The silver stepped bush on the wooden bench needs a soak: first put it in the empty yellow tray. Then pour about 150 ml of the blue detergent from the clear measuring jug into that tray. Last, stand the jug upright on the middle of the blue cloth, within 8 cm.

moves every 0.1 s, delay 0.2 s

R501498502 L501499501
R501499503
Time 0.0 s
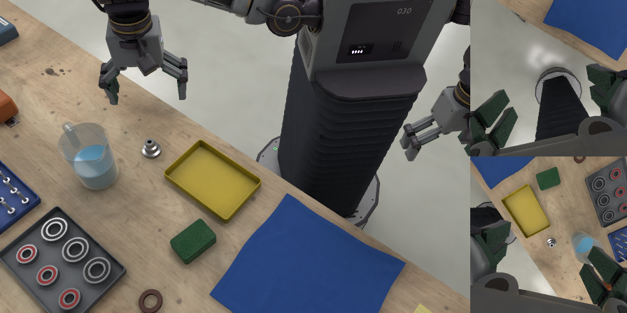C554 R461632379500600500401500489112e452619469 L603658367500600500401500490112e689633409

R500501504500500500495e501497502
R498505507500501500500e500498507 L501498502
R496509511500502500489e499500513
R494515515500503500500e499500518
R492519517500503500495e502494524
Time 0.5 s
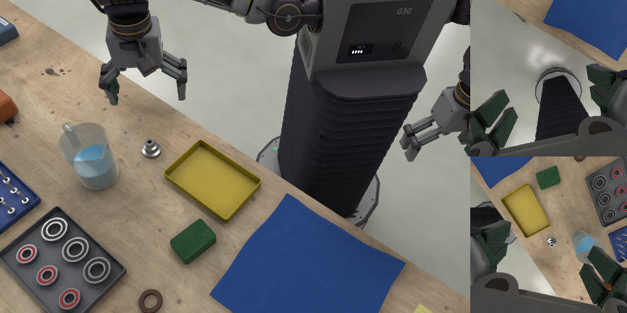C554 R460633380500600500401500489112e452619471 L603658367500600500401500489112e688633409

R491520519500504500500e507487529
R490521520500504501495e511481531
R489522521500504501500e510485528
R488521522500504500494
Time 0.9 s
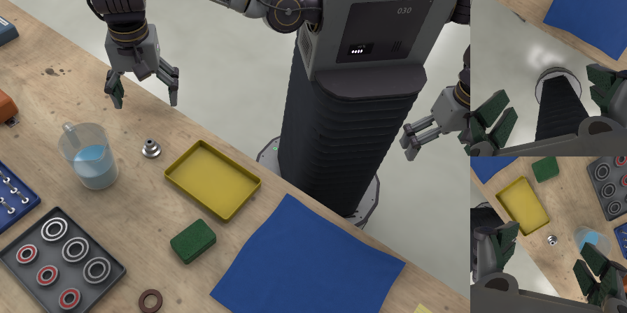C554 R457640385501600500400501493095e452617481 L603658367500600500401500489112e689633409

R488522522500504500500
R489523521500504500495
R491522520500504500500 L501499501
R492521519500503500495
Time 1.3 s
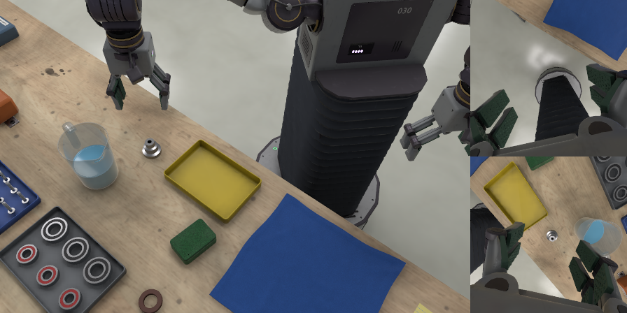C554 R452650393500600500400500500083e456614494 L603658367500600500401500489112e688633409

R492521519500503501500
R490521520500504501500
R491518518500504500497
R492515516500503500495
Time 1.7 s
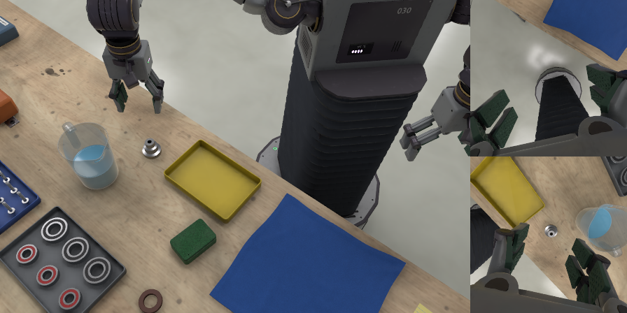C554 R447661402500600500400500505071e458615503 L603658367500600500401500489112e689633409

R494510511
R496506508500501500500
hold
hold
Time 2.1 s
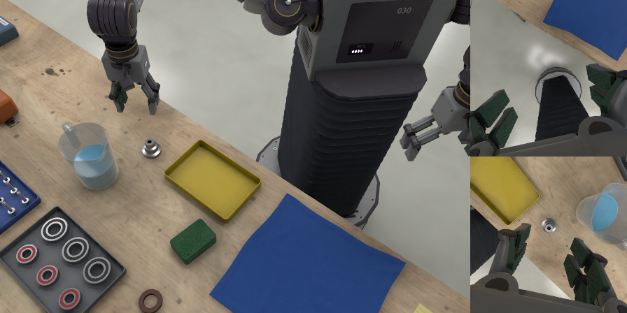C554 R444668408500600499400500510066e460615508 L603658367500600500401500489112e688633409

hold
R501498502
hold
R502497503
R502496503
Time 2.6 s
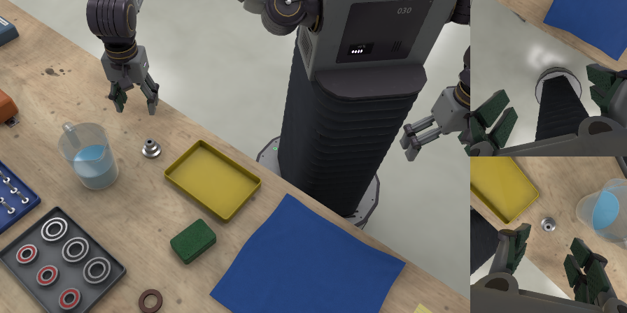C554 R443669409500600499401500510066e460615509 L603658367500600500401500489112e688633409

hold
hold
hold
R501501501
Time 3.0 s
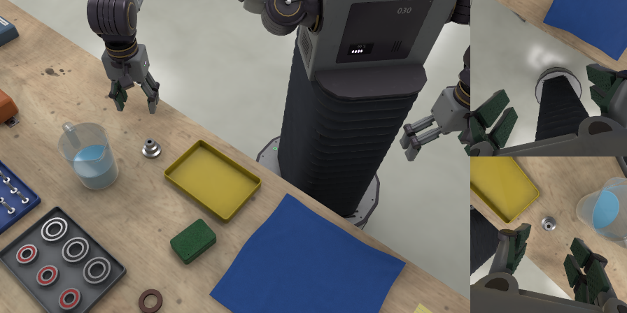C554 R443669410500600500401500510066e460615510 L603658367500600500401500489112e688633409

R501505502
R500511502
R499516502
R499522502
R500526502500500500503
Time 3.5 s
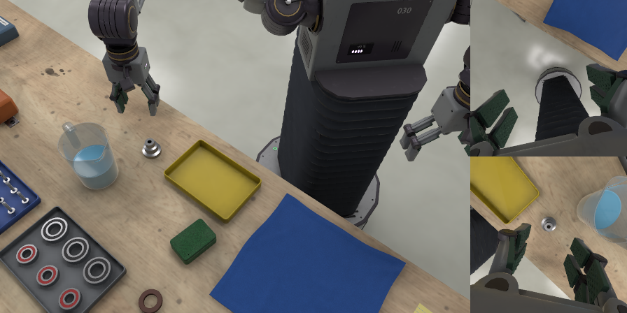C554 R443672410500600500401500510066e460615510 L603658367500600500401500489112e688633409

R501528502
R502529502500500501497
R502529502
R501529502500500500500
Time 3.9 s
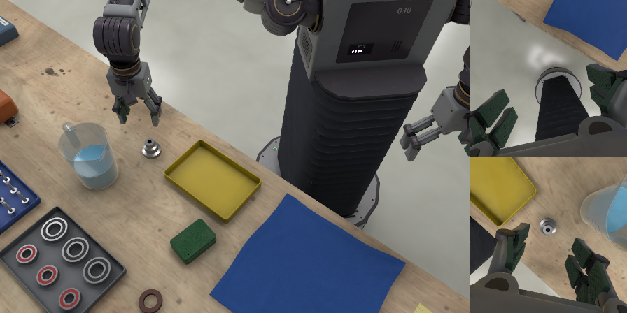C554 R442683410500600500401500510069e459616509 L603658367500600500401500489112e688633409

R501529502
R500529501
R500528501
R500528502
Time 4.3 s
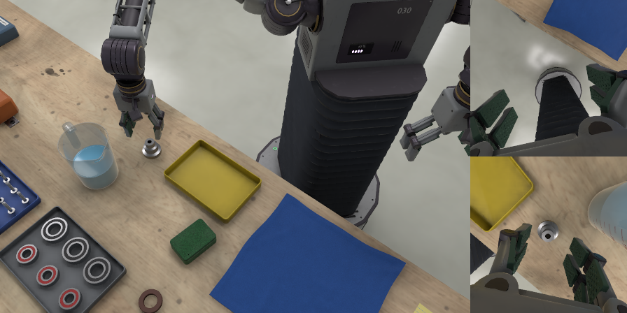C554 R443696410500600500401500510064e458617508 L603658367500600500401500489112e688633409

R501526502500500501503
R501520502
R500513501500500500496
R500507501
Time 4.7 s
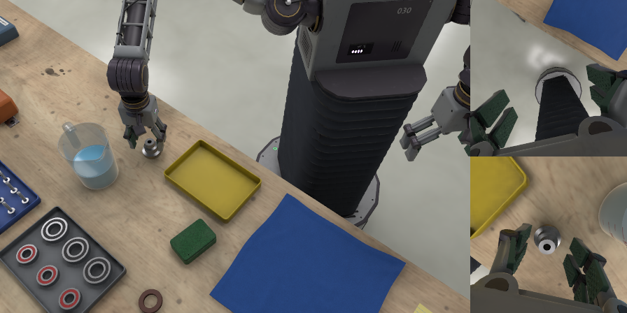C554 R442707410500600500401500510064e457619505 L603658367500600500401500489112e688633409

R500502501
hold
hold
hold
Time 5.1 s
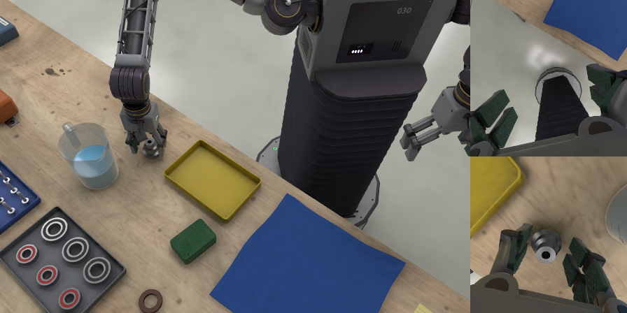C554 R442713410500600501401500510062e456619504 L603658367500600500401500489112e689633409

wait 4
R501498500
hold
R501499501
hold
R501498501500500500482
R501499501
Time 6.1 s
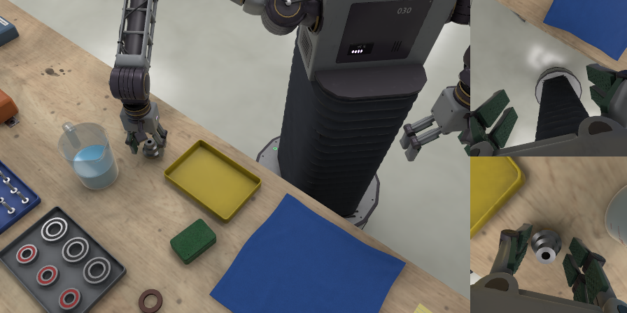C554 R442713410500600501401500510062e456620504 L603658367500600500401500489112e689633409

R500500501
R500500502500500500474
hold
hold
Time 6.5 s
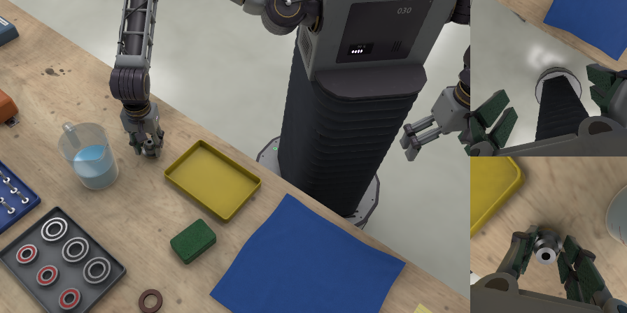C554 R442713410500600501401500510045e456620503 L603658367500600500401500489112e688633409

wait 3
R501497501
R501496501
R501492501
R501487501
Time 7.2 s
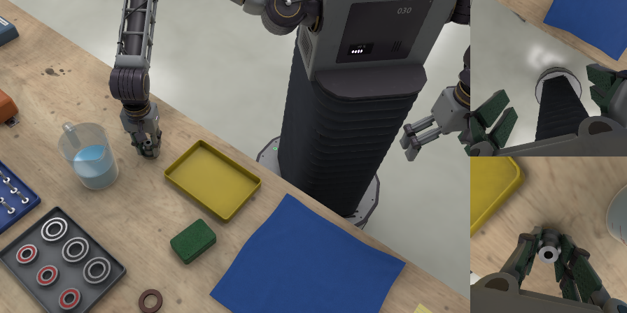C554 R442713410500600501401500510031e456620504 L603658367500600500401500489112e688633409

R502482500
R503478499
R504478499
R505480499
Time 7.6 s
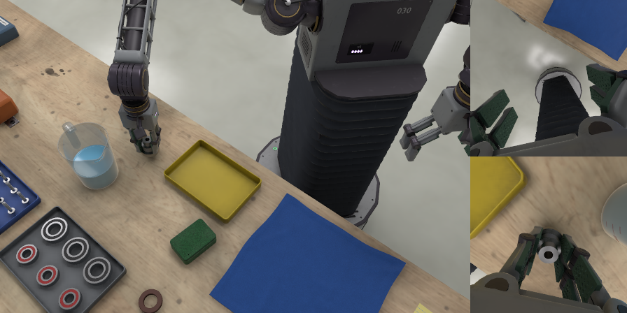C554 R442709410500600501401500510031e456619505 L603658367500600500401500489112e689633409

R508482497499499500500
R513483493499497500500
R520485489500495500500
R526487486500493501500
